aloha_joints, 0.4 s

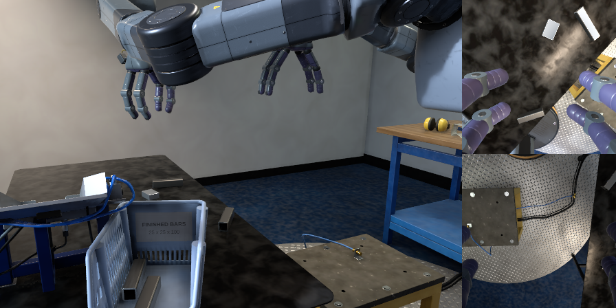R joints 72 13 -64 101 76 -114 -8, 563 89 1140, 0 0 -100, 0 100 0, 151, tips 22 -87 176, 22 87 176, -22 87 176, -22 -87 176. L joints 53 60 -32 72 -111 104 -54, 658 482 1088, 4 -7 -100, 59 -80 9, 80, tips 22 55 176, 22 -45 176, -22 -45 176, -22 45 176. Torso joints 721. Camera -373 718 1210, 88 -41 -23, -42 -91 0
[0.922, 1.055, -0.563, 1.254, -1.930, 1.813, -0.935, 0.53, 0.022, 0.055, 0.176, 0.022, -0.045, 0.176, -0.022, -0.045, 0.176, -0.022, 0.045, 0.176, 1.260, 0.219, -1.118, 1.766, 1.322, -1.991, -0.146, 1.00, 0.022, -0.087, 0.176, 0.022, 0.087, 0.176, -0.022, 0.087, 0.176, -0.022, -0.087, 0.176, 0.721]

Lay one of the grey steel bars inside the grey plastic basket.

[0.960, 0.878, -0.611, 1.065, -2.045, 1.668, -0.723, 0.35, 0.022, 0.037, 0.176, 0.022, -0.032, 0.176, -0.022, -0.032, 0.176, -0.022, 0.032, 0.176, 1.259, 0.219, -1.118, 1.766, 1.322, -1.991, -0.146, 1.00, 0.022, -0.087, 0.176, 0.022, 0.087, 0.176, -0.022, 0.087, 0.176, -0.022, -0.087, 0.176, 0.721]
